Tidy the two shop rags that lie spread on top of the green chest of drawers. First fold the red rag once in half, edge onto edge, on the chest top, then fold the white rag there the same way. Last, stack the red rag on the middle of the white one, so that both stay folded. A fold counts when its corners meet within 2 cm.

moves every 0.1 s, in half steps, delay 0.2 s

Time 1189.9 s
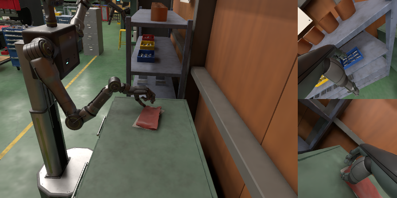C528 R506650518547588503586453521034t519529648i528581649m507582649r488548579l474546571e397672496 L439554675500600500400500502114t518513647i525376648m505375649r485375645l467377622e354523735

R497492499t499498500
R495486498
R484476490
R470470479t499501500
R458470467
R450476459t500502500
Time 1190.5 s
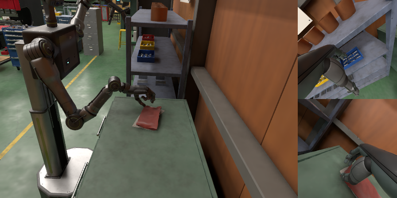C528 R505648518548588503586453521036t518528648i528581649m507582649r488548579l474546571e398671495 L439554675500600500400500502114t518513647i525376648m505375649r485375645l467377622e354523735

R455482461t500501500
R464488470
R478494482
hold
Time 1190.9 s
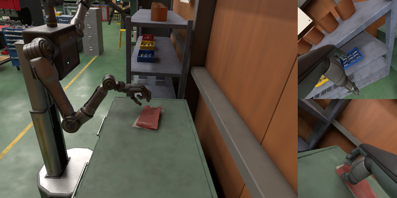C528 R498644512548588503585452521034t518530648i528581649m507582649r488548579l474546571e395671486 L439554675500600500400500502114t518513647i525376648m505375649r485375645l467377622e354523735

R496498497
hold
hold
hold
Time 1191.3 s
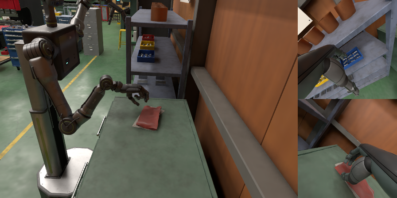C528 R496644510548588503585453521034t518530648i528581649m507582649r488548579l474546571e394671482 L439554675500600500400500502114t518513647i525376648m505375649r485375645l467377622e355523735

R493482486500498504500t500496500i500504500m500504500
R489466472500494509500t500492500i500508500m500507500
R483442455499490516500t500490500i500510500m500510500
R477430442499486522500t500489500i500511500m500511500
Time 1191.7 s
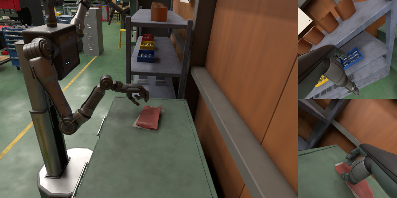C528 R495643510547588503586453521036t518529648i528582649m507583649r488548579l474546571e394670481 L439554675500600500400500502114t518513647i525376648m505375649r485375645l467377622e354523735

R474418435500484524500t500489500i500511500m500511500
R473414433499482527500t500489500i500511500m500511500
R474414435500484524500t500489500i500511500m500510500
R474418439500484524500i500507500m500507500
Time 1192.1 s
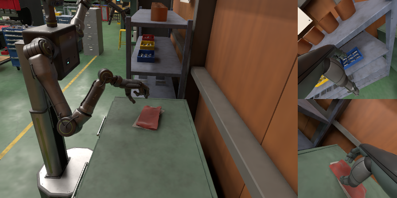C528 R492633502538592505588462528063t518516648i528596649m507596649r488548579l474546571e403656458 L439554675500600500400500502114t518513647i525376648m505375649r485375645l467377622e355523735

R478428448501486522500
R480442458500488518500
R486460471
R492478484501496506500
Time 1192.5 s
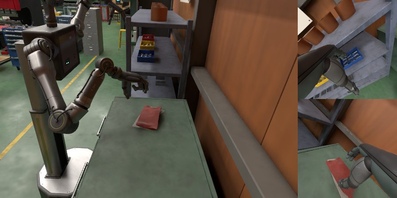C528 R488620493524597508590475536083t518505648i528606649m507606649r488548579l474546571e407633435 L439554674500600500400500502114t518513647i525376648m505375649r485375645l467377622e355524735

hold
hold
R497498499
hold
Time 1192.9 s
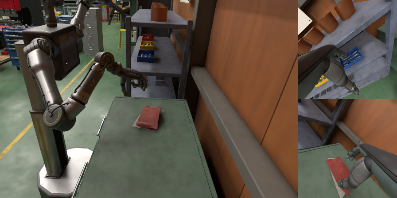C528 R486615489519598509590479539084t518505648i528606649m507606649r488548579l474546571e407624429 L439554675500600500400500502114t518513647i525376648m505375649r485375645l467377622e354523735

hold
hold
R497498499
hold
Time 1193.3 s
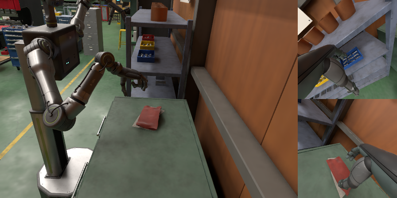C528 R486615489519598509590479539084t518505648i528606649m507606649r488548579l474546571e407624429 L439554675500600500400500502114t518513647i525376648m505375649r485375645l467377622e354523735

hold
hold
hold
hold
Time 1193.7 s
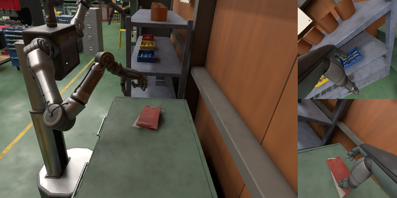C528 R486615489519598509590479539084t518505648i528606649m507606649r488548579l474546571e407624429 L439554675500600500400500502114t518513647i525376648m505375649r485375645l467377622e354523735

done
